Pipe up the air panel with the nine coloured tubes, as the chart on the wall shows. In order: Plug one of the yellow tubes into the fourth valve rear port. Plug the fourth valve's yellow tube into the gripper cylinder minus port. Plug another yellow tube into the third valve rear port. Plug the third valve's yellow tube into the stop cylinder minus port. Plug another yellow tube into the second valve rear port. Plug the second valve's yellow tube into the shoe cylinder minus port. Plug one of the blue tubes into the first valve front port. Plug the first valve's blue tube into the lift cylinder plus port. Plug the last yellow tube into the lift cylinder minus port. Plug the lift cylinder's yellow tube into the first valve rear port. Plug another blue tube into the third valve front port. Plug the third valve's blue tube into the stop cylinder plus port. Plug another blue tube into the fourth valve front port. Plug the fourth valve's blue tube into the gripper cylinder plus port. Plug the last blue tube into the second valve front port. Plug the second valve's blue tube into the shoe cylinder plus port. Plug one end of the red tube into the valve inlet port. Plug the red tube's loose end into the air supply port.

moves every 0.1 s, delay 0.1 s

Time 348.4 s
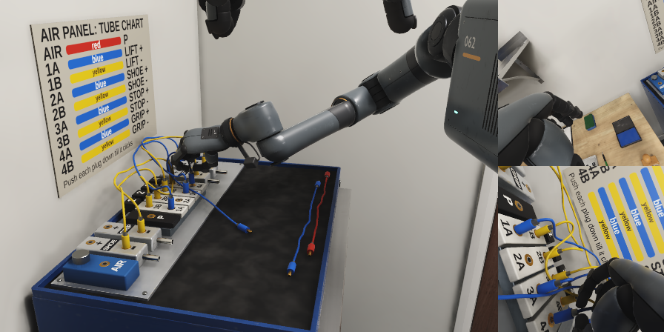C521 R465595500467581549406469488000t517534607i525557609m506544575r487541567e581556525 L510503329500600500600500498096t517513622i529394623m506393625r482393621e610483293

R500502500t500503500
Rt500503500i499495500
R500502501t501504498i500496497m500500499r500500499
Rt502509496i499491495m500500497r500500497
Rt502507496i500493495
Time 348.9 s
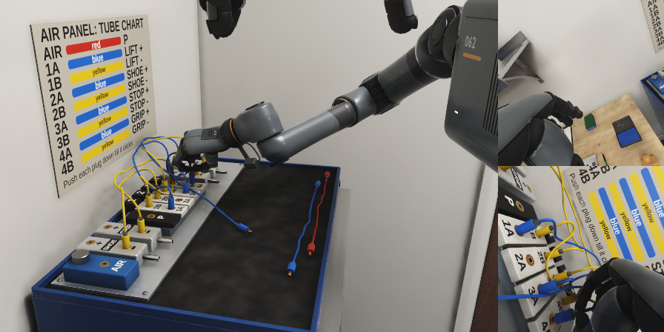C521 R465595500467581549406469488000t517536608i524553609m506544575r487541566e581557525 L510503329500600500600500498096t517513622i529394623m506393625r482393621e610483293

Rt501504499i500496498m500500497r500500497
R500502500m500500497r500500497
hold
Rr500500499
hold
hold
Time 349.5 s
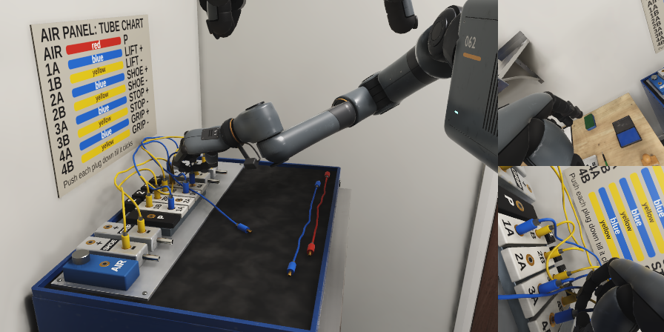C521 R465595500467581549406469488000t517537607i524552609m506544570r487541562e581557525 L510503329500600500600500498096t517513622i529394623m506393625r482393621e610483293

R501502501
R501503501
R501506501
R501509500
R501512501
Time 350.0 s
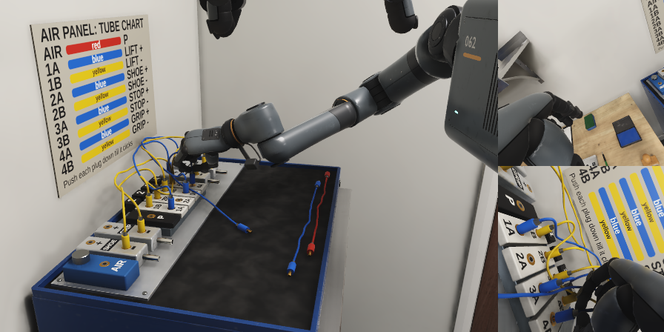C521 R465595500467581549406468488000t516537607i524553609m506544570r487541562e581557525 L510503329500600500600500498096t517513622i529394623m506393625r482393621e610483293

R501514502e500502499
R500516503e500502499
R500518503t502504499i499494498m500500499e501504498
R500517503e502505497
R501518503t502505498i499493497m500500498r500501499e502505497
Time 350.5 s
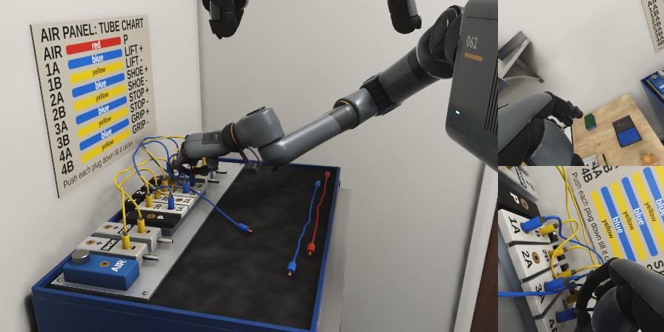C521 R465597500466580549406467488000t516538606i525553608m506544570r487541562e581557525 L510503329500600500600500498096t517513622i529394623m506393625r482393621e610483293

Re502504498
Rt502506498i499492497r500501498
hold
Rt503507498i499491497m500500498r500500498
hold
